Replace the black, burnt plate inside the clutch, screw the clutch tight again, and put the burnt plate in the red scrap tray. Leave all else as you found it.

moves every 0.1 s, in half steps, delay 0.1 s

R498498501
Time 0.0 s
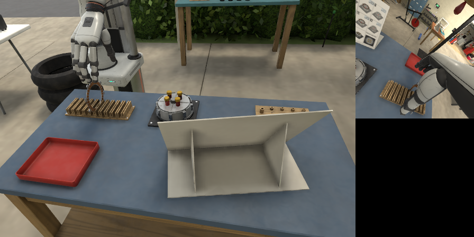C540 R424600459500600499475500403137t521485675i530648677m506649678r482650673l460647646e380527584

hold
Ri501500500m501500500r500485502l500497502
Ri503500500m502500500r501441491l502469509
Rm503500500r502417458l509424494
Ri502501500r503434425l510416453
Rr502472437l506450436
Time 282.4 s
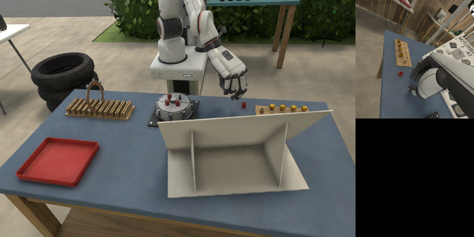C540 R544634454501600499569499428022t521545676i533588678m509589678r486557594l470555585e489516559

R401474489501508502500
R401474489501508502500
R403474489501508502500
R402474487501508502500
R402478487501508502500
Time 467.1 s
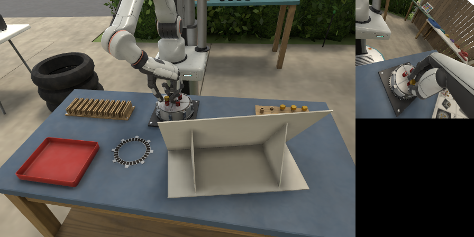C540 R481630447501600500593499537020t522546677i534587678m509587678r486557593l470555585e474530524

Rt500504500i500495500m500496500r500500501l501500500
Rt500499500r500500501l500500501
R501498502500508500500i500501500m500497501l500500501
R499500504499546502500t500498500m500496500
R499500504499586502500m500495500
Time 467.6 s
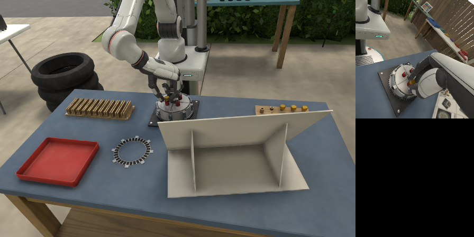C540 R481630447500600500594500535015t521547676i534583678m509583678r486557594l470555585e474530524

R498496506498606501500m500499500
R496496505496610501500t500505499i499497500m500498499r500500499l501500499
R498496506496606501500t501511497i499494498m500496497r500500496l501500496
R499496504496596501500t501514496i499493498m500493496
R499496504496582501500r500500496l501501496
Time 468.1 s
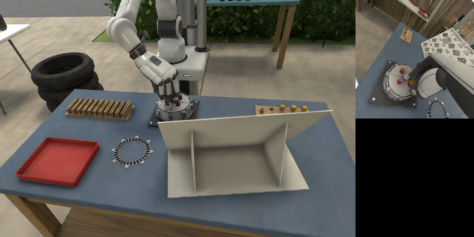C540 R481630447500600502585501447013t521548676i533583678m509582678r486557592l470555583e477519547

R501494504495566503500m499492497r500500496l501501496
R501494504495556503500r500501496
R501496504497552503500t502511497r500501496l500501497
R499496504499548502500r500501496l500501497
R501496502498538501500
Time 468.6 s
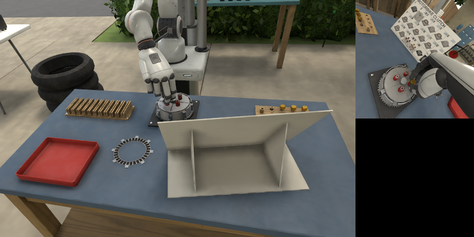C540 R481630447501600501538501407011t521550676i533582678m508581678r486558586l470557577e483516564

R501496502497530503500m500493497r500501496l500501497
R501496502499528504500
R501496502499528502500
R501496502499528502500r499502499l500501499
R501496502499528502500
